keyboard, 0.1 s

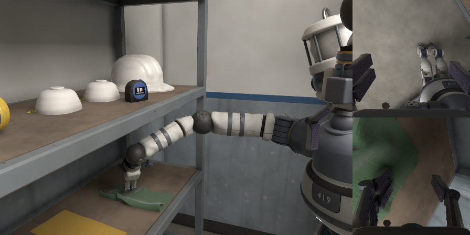R -206 517 1057, -28 73 62, -30 -68 66, 71. L 268 175 418, 0 100 0, -39 0 92, 120. Camera 1309, 0 23 97, 100 0 0

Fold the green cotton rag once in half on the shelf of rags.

R> a1 s3 q3
